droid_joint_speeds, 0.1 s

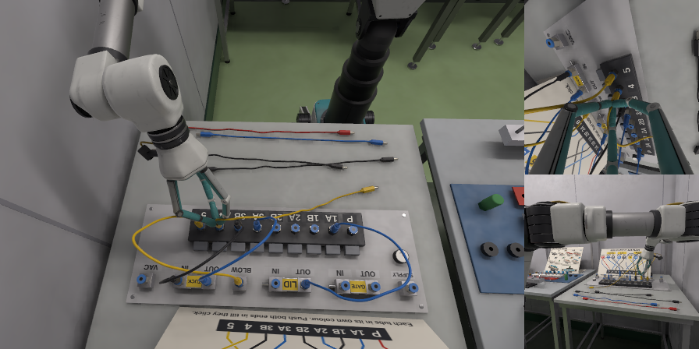R joints 95 83 -95 85 -78 62 50, 593 -479 94, 40 20 -90, -61 79 -9, 0, tips 0 -5 200, 6 4 197, -6 5 201. Torso joints 304. Base. Camera 762 -381 654, -43 0 -90, 3 100 -1

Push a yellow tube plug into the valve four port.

[-0.03, 0.00, -0.01, -0.01, 0.01, -0.03, -0.02, 1.00, 0.000, 0.000, 0.000, 0.000, 0.000, 0.000, 0.000, 0.000, 0.000, 0.000, 0.000, 0.000, 0.00]
